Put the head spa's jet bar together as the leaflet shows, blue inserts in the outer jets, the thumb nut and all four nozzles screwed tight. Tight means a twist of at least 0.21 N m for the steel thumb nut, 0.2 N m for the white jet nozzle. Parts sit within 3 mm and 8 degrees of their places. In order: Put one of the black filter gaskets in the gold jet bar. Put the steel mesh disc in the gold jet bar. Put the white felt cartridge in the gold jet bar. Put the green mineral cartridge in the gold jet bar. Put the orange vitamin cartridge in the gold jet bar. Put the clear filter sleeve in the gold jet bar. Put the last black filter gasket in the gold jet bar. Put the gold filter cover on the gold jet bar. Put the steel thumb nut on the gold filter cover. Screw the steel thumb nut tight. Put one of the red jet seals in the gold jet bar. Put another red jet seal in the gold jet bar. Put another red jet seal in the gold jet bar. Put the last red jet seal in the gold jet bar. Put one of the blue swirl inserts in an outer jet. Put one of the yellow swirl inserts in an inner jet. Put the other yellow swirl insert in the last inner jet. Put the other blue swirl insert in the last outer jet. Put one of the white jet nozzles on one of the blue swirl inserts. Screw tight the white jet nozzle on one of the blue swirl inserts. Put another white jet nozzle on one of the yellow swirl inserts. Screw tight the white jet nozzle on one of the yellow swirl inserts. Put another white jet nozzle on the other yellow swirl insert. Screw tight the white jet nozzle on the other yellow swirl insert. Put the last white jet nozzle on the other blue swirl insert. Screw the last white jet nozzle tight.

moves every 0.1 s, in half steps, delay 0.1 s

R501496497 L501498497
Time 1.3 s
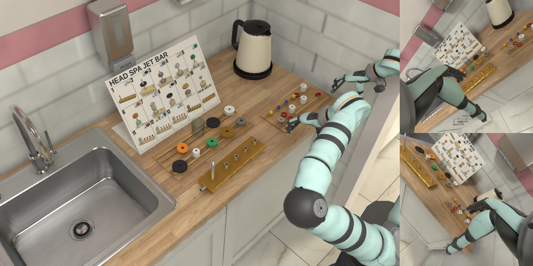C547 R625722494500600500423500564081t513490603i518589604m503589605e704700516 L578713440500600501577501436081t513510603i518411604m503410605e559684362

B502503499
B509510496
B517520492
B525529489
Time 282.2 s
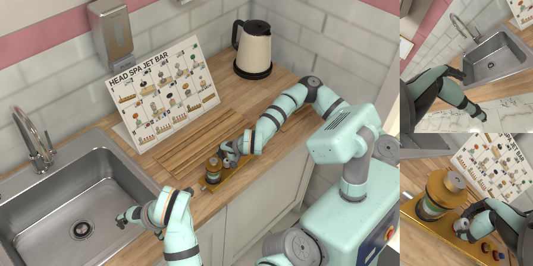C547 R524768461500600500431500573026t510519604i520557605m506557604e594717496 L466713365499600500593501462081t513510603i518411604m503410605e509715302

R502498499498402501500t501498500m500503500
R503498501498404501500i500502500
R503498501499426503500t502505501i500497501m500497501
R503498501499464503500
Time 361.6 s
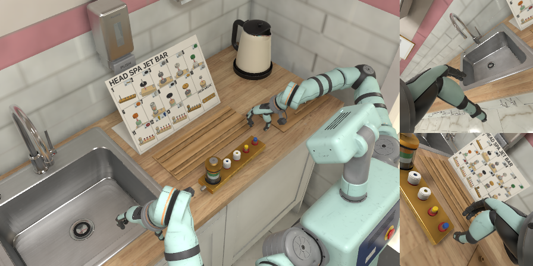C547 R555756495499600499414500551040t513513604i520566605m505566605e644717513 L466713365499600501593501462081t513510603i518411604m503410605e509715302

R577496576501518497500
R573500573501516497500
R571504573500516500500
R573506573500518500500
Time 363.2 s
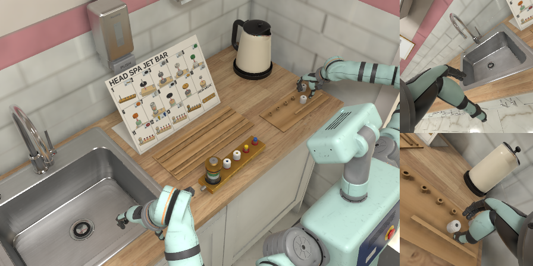C547 R608768551499600499443500582041t513513604i520566605m505567605e686713496 L466713366499600500593501462081t513510603i518411604m503410605e509715302

R501496497
hold
hold
R499496498
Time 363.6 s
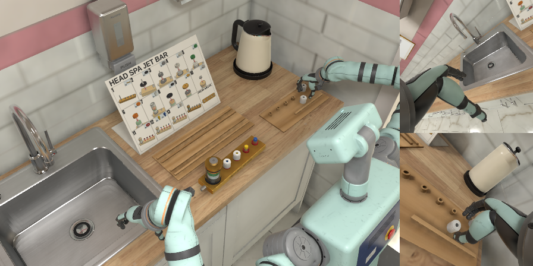C547 R608768551500600500443500582041t513513604i520566605m505567605e686713496 L466713365499600500593501462081t513510603i518411604m503410605e509715302

hold
hold
R501498497
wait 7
R502510499
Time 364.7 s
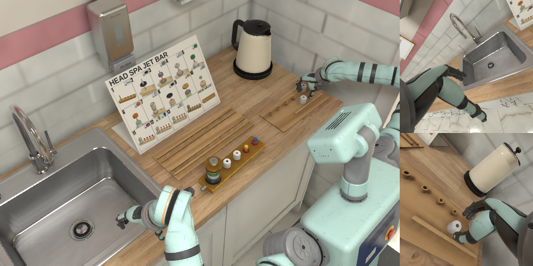C547 R608768550500600500443500582041t513513604i520566605m505567605e686713496 L466713365499600500593501462081t513510603i518411604m503410605e509715302

R499524498
R499528498
R501526497t500503500i500498500m500498500
R501514497t500508500i500492500m500492500
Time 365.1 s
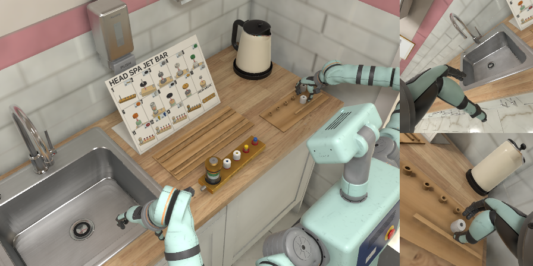C547 R608773550500600499443500582041t513513604i520566605m505567605e686714497 L466713365499600500593501462081t513510603i518411604m503410605e509715302

R500502500t500512500i500488500m500489500
R500498500t500505500i500495500m500494500
Rt500504500m500499500
Rt501508498i500497499m500497499
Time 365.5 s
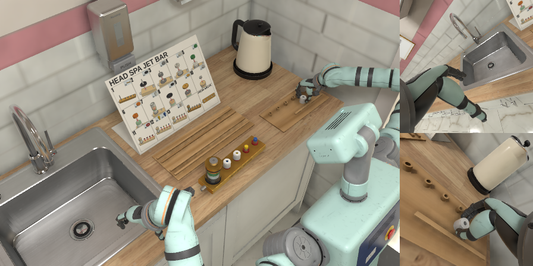C547 R607775551500600500443500582023t513522604i520557605m505558605e685715497 L466713365499600500593501462081t513510603i518411604m503410605e509715302

Rt501513497i499494499m500494498
hold
Ri499494499m500494498
R502494499t501511497m499493498
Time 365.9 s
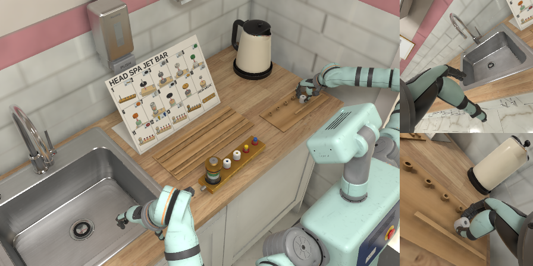C547 R607775551500600500443500582019t513525604i520556605m506558605e685715497 L466713365499600500593501462081t513510603i518411604m503410605e509715302

R501480497t501513496i500493498
R495466491500498500500t501514496m500492498
R478468473500490500500
R460476454500482500500
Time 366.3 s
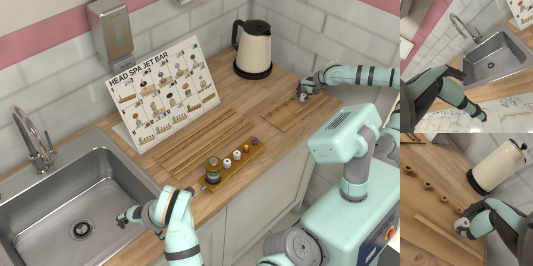C547 R607772550500600499443500582019t513525604i520555605m505557605e685714497 L466713366499600500593501462081t513510603i518411604m503410605e509715302

R444480437500474500500
R435480429500468500500
R432484424498468501500
R432486419498468501500
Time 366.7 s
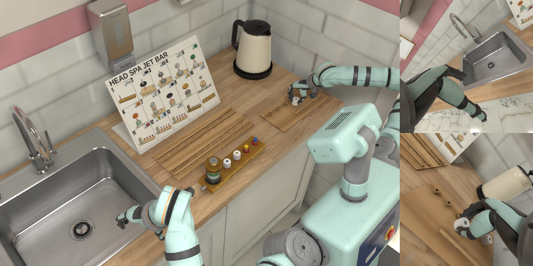C547 R595767537500600500428500570018t513525604i521555605m506557605e682715499 L466713365499600500593501462081t513510603i518411604m503410605e509715302

R434484424500468500500e462510526
R435482429500468500500e456508527
R433482425498466501500e445510529
R430482420499466503500
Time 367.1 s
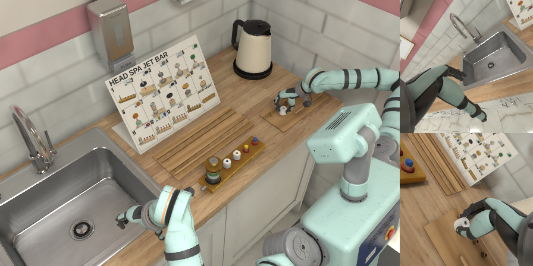C547 R580764521501600500413501550018t513525604i521555605m506557605e674718505 L466713365499600500593501462081t513510603i518411604m503410605e509715302

R429482423499468503500
R428482426498468501500
R430482425498468501500
R434486423500468500500
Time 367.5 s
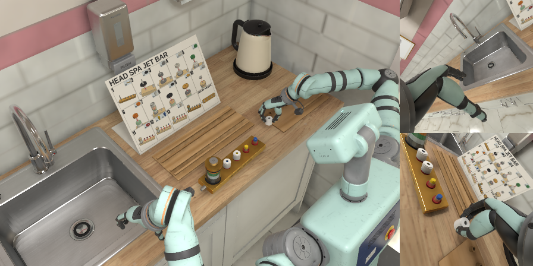C547 R561760502500600499403500523018t513525604i521555605m506557605e654721512 L466713365499600500593501462081t513510603i518411604m503410605e509715302

R435488426500470500500
R439488429499470503500
R453490441499472503500
R468494456498478501500
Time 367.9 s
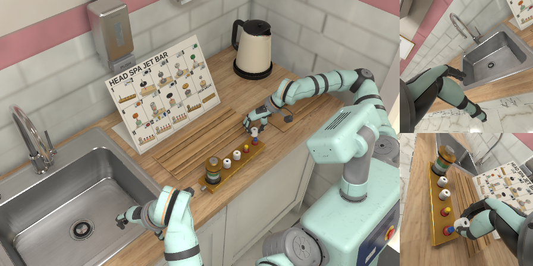C547 R547758486501600500400501500018t513525604i521555605m506557605e637723514 L466713365499600500593501462081t513510603i518411604m503410605e509715302

R479500471498488501500
R486504480
R493512488
R502518495501500502500
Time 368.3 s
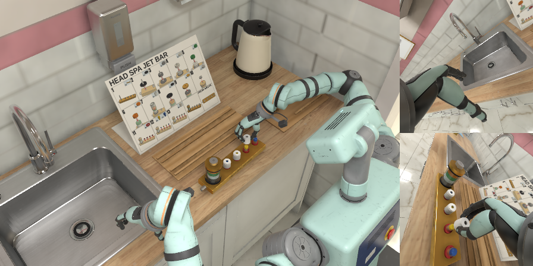C547 R542759480501600499400501492018t513525604i521555605m506557605e632724513 L466713365499600500593501462081t513510603i518411604m503410605e509715302

R503514498
hold
hold
hold
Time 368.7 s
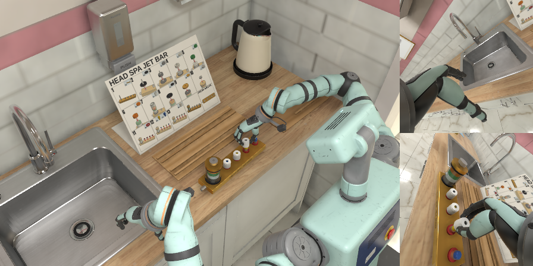C547 R542762479500600499400500492018t513525604i521555605m506557605e631725513 L466713365499600500593501462081t513510603i518411604m503410605e509715302

hold
hold
R505496502
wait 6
Rt500513496m499491497
hold
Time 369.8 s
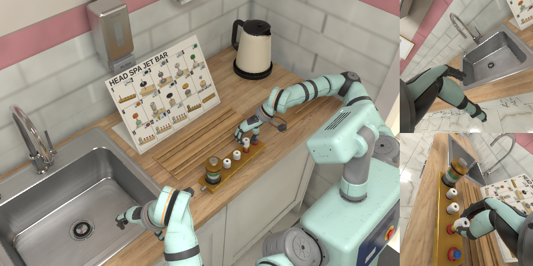C547 R542762479500600499400500492018t513525604i521555605m506557605e632725513 L466713365499600500593501462081t513510603i518411604m503410605e509715302

R504500500502500503500
R511506499504500511500
R513512499504500516500
R512514500502500515500
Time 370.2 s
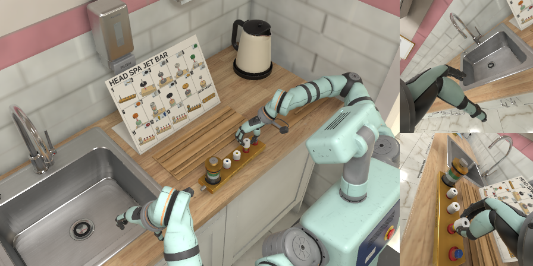C547 R543763479495600501400495492018t513525604i520555605m505557605e633726514 L466713365499600500593501462081t513510603i518411604m503410605e509715302

R507512501501500513500
R504510500
R500506500
R496502497
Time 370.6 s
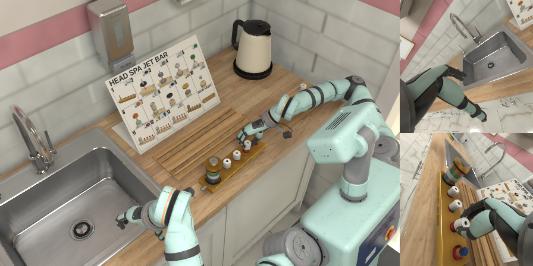C547 R543766480487599502401487492018t513525604i520554605m505557605e638731514 L466713365499600500593501462081t513510603i518411604m503410605e509715302

R498500497499500498500
R499500498501500493500
R500500500502500487500
R500502500501500486500
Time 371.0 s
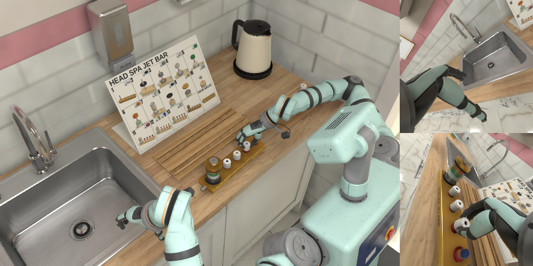C547 R543767479491600502401491492018t513525604i520554605m505557605e636731514 L466713365499600500593501462081t513510603i518411604m503410605e509715302

R502502499501500490500
hold
hold
hold
R503500501499540498500
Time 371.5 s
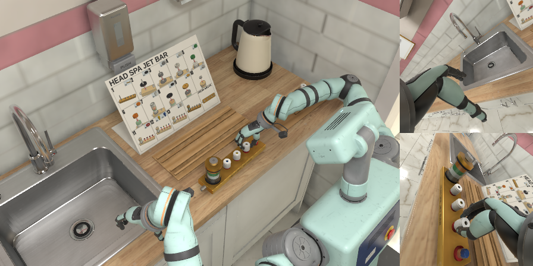C547 R543768479497600503400497492018t513525604i520554605m505557605e633729514 L466713365499600500593501462081t513510603i518411604m503410605e509715302

R503500501499582498500
R502500499500596500500
R502500499500596500500
R503500501502596499500
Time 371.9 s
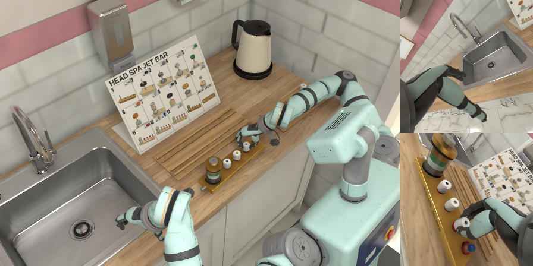C547 R542768479500600503408499539018t513525604i521555605m505557605e626722512 L466713365499600500593501462081t513510603i518411604m503410605e509715302

R503500501502596499500
R503500501503596501500t500512497i498495499m500491496
R504500503503590501500t500509497i498496499m500493497
R504500503502554499500t500503499i500499499m500498499
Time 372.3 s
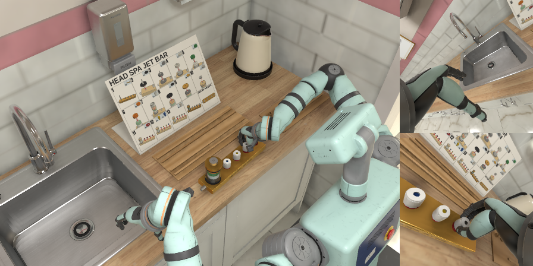C547 R542768479502600503458498591018t513525604i520555605m505557605e609707502 L466713365499600500593501462081t513510603i518411604m503410605e509715302

R505500502500518500500t500499500i501500500m500501501
R506498503497504504500i501501500m500502501
R505498504494494506500t500499500i500502500m500502500
R503498501496456505500t499499500i500503500m500503500
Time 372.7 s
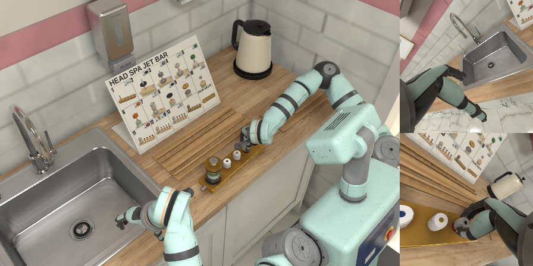C547 R542768479501600502482499598022t514523604i521556605m505558605e604702498 L466713365499600500593501462081t513510603i518411604m503410605e509715302

R502498499498414501500t499497500i500504500m500504500
R503496501498396501500t499497500m500503500
R505496502499394503500
R505496502501394502500t500498500
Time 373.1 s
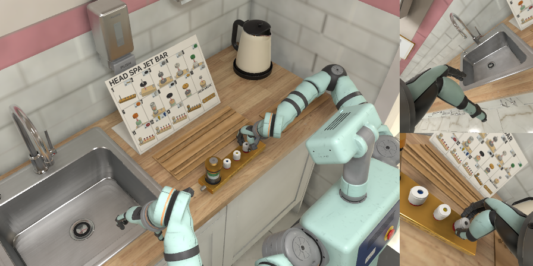C547 R542768479501600499434501575028t513520604i521559605m505562605e616714508 L466713365499600501593501462081t513510603i518411604m503410605e509715302

R504496500501394502500t500498500i499501500
R503496501499394503500t500498500i499502500
R503496501499394503500i499502501e530554508
R504496503499394503500
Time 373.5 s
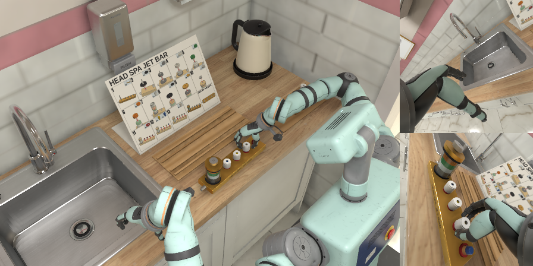C547 R543768479501600500400501504031t513518604i520561605m505562605e631727514 L466713365499600501593501462081t513510603i518411604m503410605e509715302

R504498503498394501500t500499500
R501496502498394501500
R500496500498394501500
R502496499498394501500
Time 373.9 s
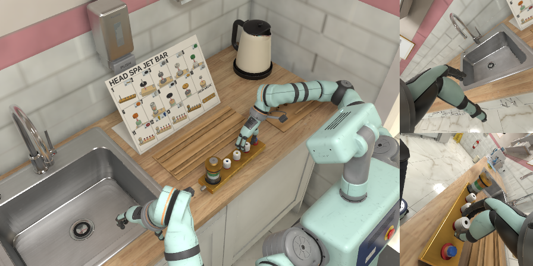C547 R543768480501600500435501424033t513517604i520562606m505562605e623737512 L466713365499600500593502462081t513510603i518411604m503410605e509715302

R503496501498402501500t500502501i500496500m500497500
R500498500498438501500t500504501i500494500m500495500
R500498500501476502500t500504500i500494500m500495500
Rt500505500i500494500m500495500
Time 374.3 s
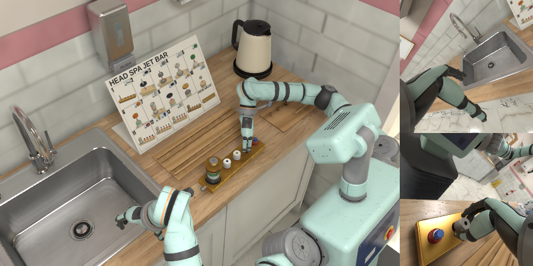C547 R542768480501600499485499401029t513518605i520559606m505560605e614737509 L466713365499600500593501462081t513510603i518411604m503410605e509715302

Rt500502500i500498500m500499500
Rt500507499i500496499m500498499
Rt501512497i499494498m500495498
R503498501500508500500t501515495i499493497m500494497
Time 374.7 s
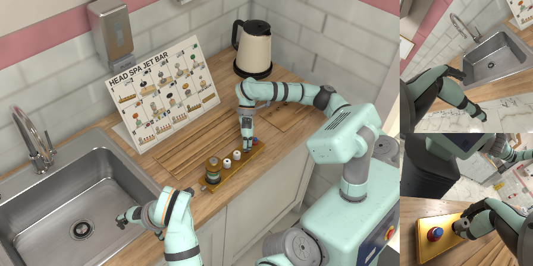C547 R542768480501600500487500401021t513523605i520555606m505557605e613737509 L466713365499600500593501462081t513510603i518411604m503410605e509715302

R504498500500546500500i499493498
R504498500500586500500t502514496i499491498m500493498
R504498500500600500500
R504498500500604500500
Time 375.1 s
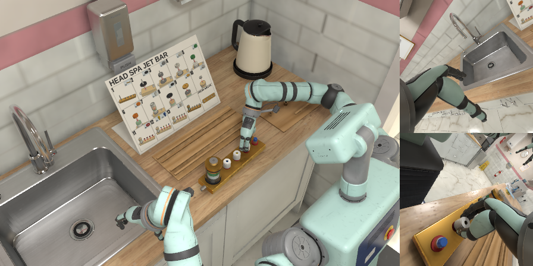C547 R543768480501600500446501416019t512524604i520555605m506556605e621738512 L466713365499600500593501462081t513510603i518411604m503410605e509715302

R502498499501606502500
R503498498499606503500e534466504
R504498500499604503500
R504498500501604502500
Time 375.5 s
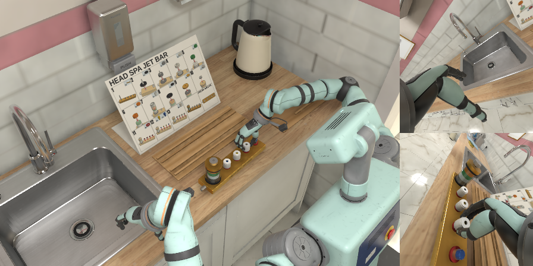C547 R542768479501600499402501480019t511524604i521555606m506556605e632731514 L466713365499600500593501462081t513510603i518411604m503410605e509715302

R502496499500606500500
R502498499500606500500
R502498499501606502500t504514496i498491497
R503498501503606501500
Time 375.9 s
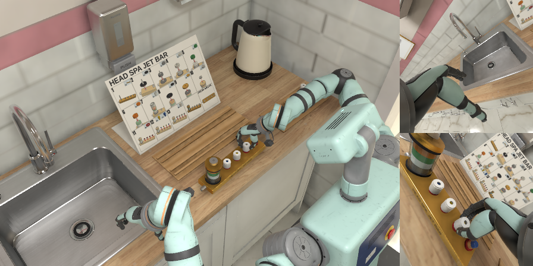C547 R542768479500600498418501557019t512524604i521555606m506556605e625720512 L466713365499600500593501462081t513510603i518411604m503410605e509715302

R503498501502606499500
R503496501502598499500t503511497i499493498m499495498
R503496501503560498500t501504499i500498499m500499499
R503496501502514499500t499500500i500501500m500501500
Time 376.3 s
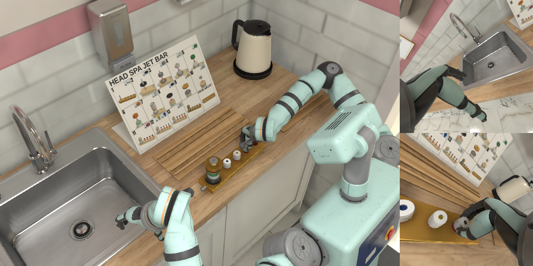C547 R542768479499600499477501597019t513523604i520555605m505555605e608705501 L466713365499600500593501462081t513510603i518411604m503410605e509715302

R503496501500460500500t499499500i500501500m501502500
R503496498500418500500t500498500i500502500m500502500
R503496498500400500500t500498500i500502500m500503500
R503496498501396502500t500495500i500506500m500505500
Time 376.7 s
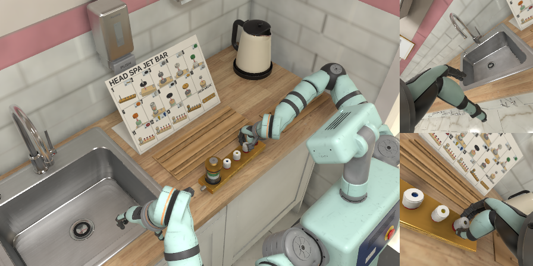C547 R542768479500600499442501581024t512521604i521558606m506558605e612709505 L466713365499600500593501462081t513510603i518411604m503410605e509715302

R503498501499394503500m500505500
R503498501498394501500i499503500m500502500
R503498501498394501500t501498500
R503498501498396501500e527554508
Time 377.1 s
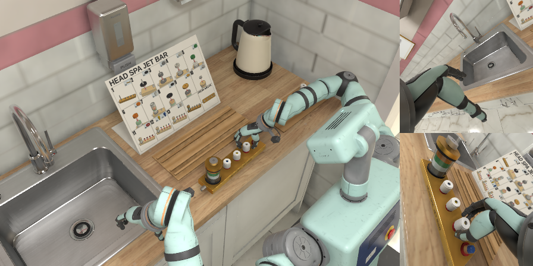C547 R543768479501600500400501504033t512517604i520563606m506562605e631727513 L466713365499600501593501462081t513510603i518411604m503410605e509715302

R504498503498396501500
R503498501498396501500
R502498499498396501500
R502496499497394499500
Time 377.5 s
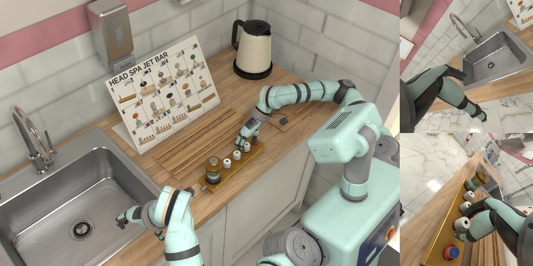C547 R543768480501600501421501439033t513516604i520562606m506562605e630734514 L466713365499600500593501462081t513510603i518411604m503410605e509715302

R501496497497394499500
R501496497498402501500t500503500i500497500m500498500
R501498497500438500500t500505500i500494500m500496500
R502500499501478497500m500496500
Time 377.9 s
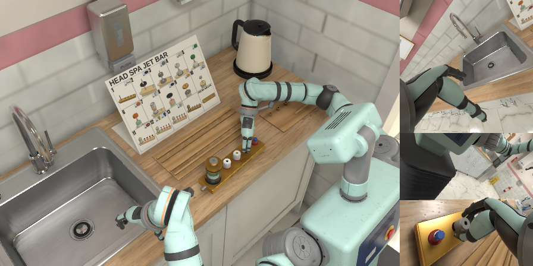C547 R542768480500600499483499402031t513518604i520561606m506561605e616737510 L466713365499600500593501462081t513510603i518411604m503410605e509715302

R504498500t500504500i500494500m500496500
R504498500500500500500t500504500m500496500
Rt500504500m500496500
Rt500502499i500497499m500499499
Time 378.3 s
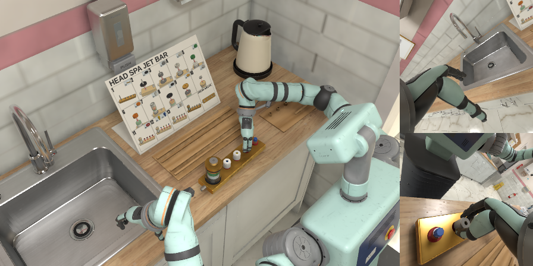C547 R543768480501600500487500401022t513522604i520556606m506557605e613737509 L466713365499600500593502462081t513510603i518411604m503410605e509715302

R502496499500506500500t500507498i500495498m500497498
R503496498500544500500t501512497i499493498m499495498
R504496500500586500500
R504496500500602500500t502513496
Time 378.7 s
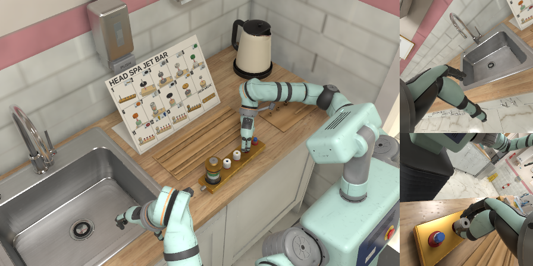C547 R542768480501600500464500407020t513523604i520554605m505556604e617737510 L466713365499600500593501462081t513510603i518411604m503410605e509715302

R503496501501606502500i499493498m500494498
R503496501501606502500
R503496501498604501500
R503496501498604501500e509460500
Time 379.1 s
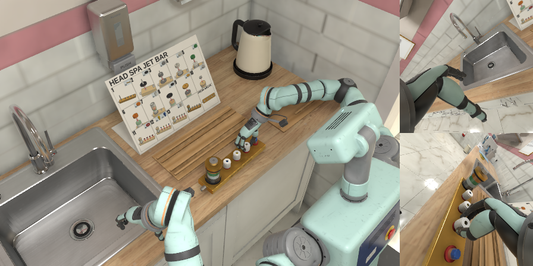C547 R543768479501600500408501461019t513524604i521554605m505557605e630733514 L466713365499600501593501462081t513510603i518411604m503410605e509715302

R503496501501606502500
R503496501501606502500
R503496501501606502500
R503496501500606500500
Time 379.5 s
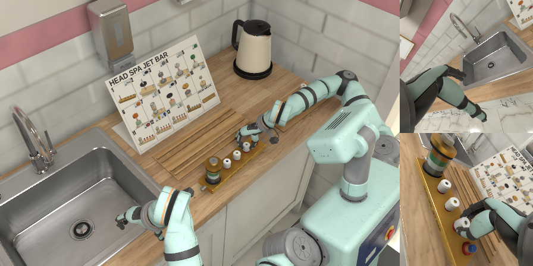C547 R542768479500600499413501549019t514524604i521554605m505557605e625720512 L466713365499600500593501462081t513510603i518411604m503410605e509715302

R503496501502606499500
R503496501503606498500
R503496501502598499500t500509498i499494499m500495499
R503494501503560501500t500503500i499498500m500499500
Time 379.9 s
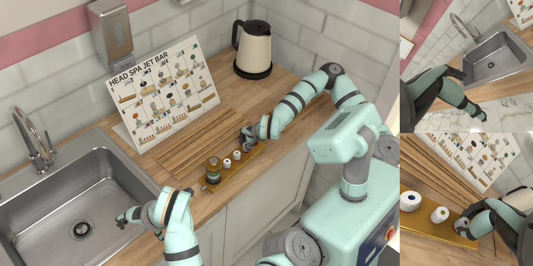C547 R542768479499600499472501596019t514524604i521554605m505556605e607704501 L466713365499600500593501462081t513510603i518411604m503410605e509715302

R503494501502512499500t500499500i500501500m500501500
R504496500502458499500i500502500m500501500
R504496500500418500500t501499500i500502500m500502500
R504496500500400500500t500498500i500503500m500503500
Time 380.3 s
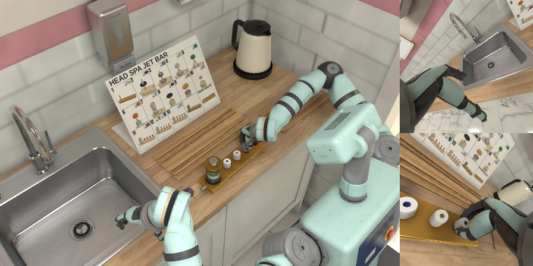C547 R542768479500600499459500591022t514522604i521556606m505558605e608705502 L466713365499600500593501462081t513510603i518411604m503410605e509715302

R504498500500394500500t500496500i500504500m500504500
R503498501500394500500t500496500m500502500
R503498501499394503500t500498500i500503500
R503498501499394503500t500498500i500503500
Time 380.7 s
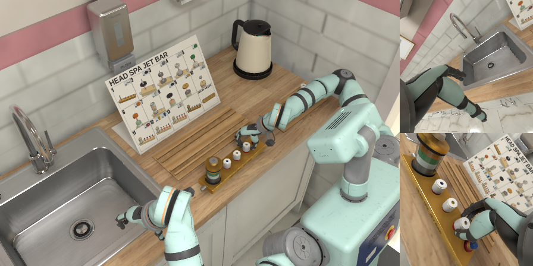C547 R542768479501600499406501534030t514518604i521560606m505561605e625721512 L466713365499600500593501462081t513510603i518411604m503410605e509715302

R504496503498394501500t499499500m500501500e527552508
R504496503498394501500
R503498501498394501500t499499500
R500496500498394501500i499500499
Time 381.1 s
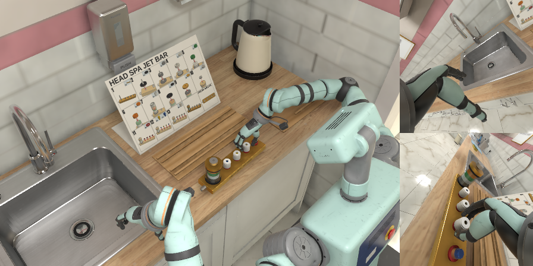C547 R543768480501600501415501447032t513517604i521562606m505562605e630734514 L466713365499600500593501462081t513510603i518411604m503410605e509715302

R502496499498394501500
R502496499498394501500
R501496497498402501500t500502500i500498500m500497500
R501496497500438500500t500504500i500496500m500495500
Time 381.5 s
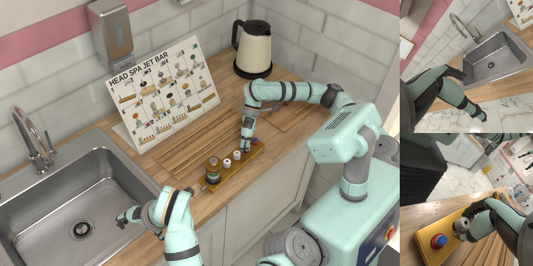C547 R543768480500600500469500405033t513517604i520562605m505562605e620737511 L466713365499600500593501462081t513510603i518411604m503410605e509715302

R503498498
R506498499499496498500t500504500i500496500m500495500
Ri500497500m500496500
R503498501500500500500t500503500i500496500
